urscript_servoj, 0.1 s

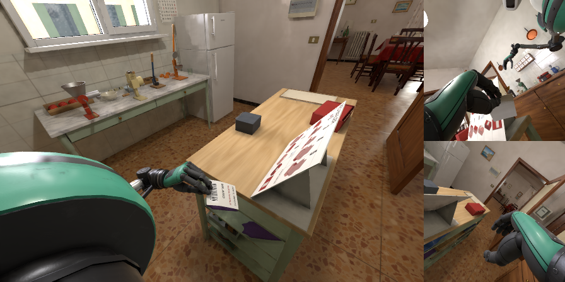R joints 47 65 -17 126 61 -64 27, 515 -217 1173, 44 16 -88, 83 30 47, 49, tips 15 15 124, 21 79 126, 4 79 125, -13 80 122, -27 82 109. L joints -36 41 25 106 -23 76 73, 309 278 960, 40 -84 -38, -16 34 -93, 0, tips 15 -42 124, 24 -52 125, 6 -54 125, -10 -42 56, -22 -42 51. Torso joints 280. Base. Head 41 32. Camera 107 55 1351, 59 55 -59, 65 -76 -6
servoj([0.8164, 1.1304, -0.3041, 2.2026, 1.0615, -1.1135, 0.4703]) # right
rq_move(124) # right
set_thumb([0.015, 0.015, 0.124]) # right
set_index([0.021, 0.079, 0.126]) # right
set_middle([0.004, 0.079, 0.125]) # right
set_ring([-0.013, 0.080, 0.122]) # right
set_little([-0.027, 0.082, 0.109]) # right
servoj([-0.6227, 0.7177, 0.4373, 1.8507, -0.4016, 1.3332, 1.2797]) # left
rq_move(255) # left
set_thumb([0.015, -0.042, 0.124]) # left
set_index([0.024, -0.052, 0.125]) # left
set_middle([0.006, -0.054, 0.125]) # left
set_ring([-0.010, -0.042, 0.056]) # left
set_little([-0.022, -0.042, 0.051]) # left
set_torso([0.280])
set_base([0.000, 0.000, 0.0000])
set_head([0.7087, 0.5617])

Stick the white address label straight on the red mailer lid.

servoj([0.8075, 1.1377, -0.2969, 2.2016, 1.0676, -1.1059, 0.4673]) # right
set_ring([-0.013, 0.079, 0.122]) # right
servoj([-0.6249, 0.7171, 0.4377, 1.8574, -0.4036, 1.3281, 1.2803]) # left
rq_move(254) # left
set_thumb([0.017, -0.052, 0.120]) # left
set_index([0.022, -0.045, 0.122]) # left
set_middle([0.006, -0.048, 0.122]) # left
set_ring([-0.010, -0.043, 0.056]) # left
set_little([-0.021, -0.041, 0.052]) # left
set_base([0.000, -0.003, 0.0050])
